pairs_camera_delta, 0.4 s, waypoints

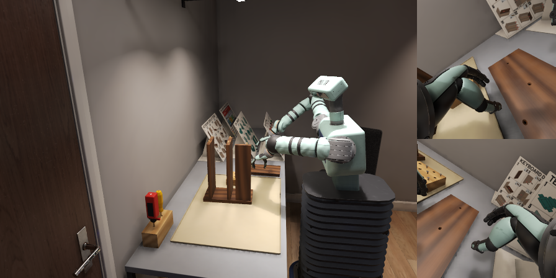R 368 81 2040, -8 99 7, -94 -10 32, 50, tips 13 8 104, 17 70 105, 3 71 105. L 321 175 1889, 6 84 54, 98 5 -18, 50, tips 13 -8 105, 18 -71 105, 4 -70 105. Base. Camera 821, -4 -95 -31

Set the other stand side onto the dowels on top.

R: position x=+0 y=+14 z=+1 rotation rx=+0.1 ry=+0.0 rz=+0.0 grip=+1 thumb thumb_x=+0 thumb_y=-1 thumb_z=+0 index index_x=+0 index_y=+0 index_z=+0 middle middle_x=+0 middle_y=+1 middle_z=+0 | L: position x=+0 y=+7 z=+0 rotation rx=+0.1 ry=+0.0 rz=+0.0 grip=+1 thumb thumb_x=+0 thumb_y=+0 thumb_z=+0 index index_x=+0 index_y=+0 index_z=+0 middle middle_x=+0 middle_y=+1 middle_z=+0 | base forward=+0 left=+0 turn_left=+0.0
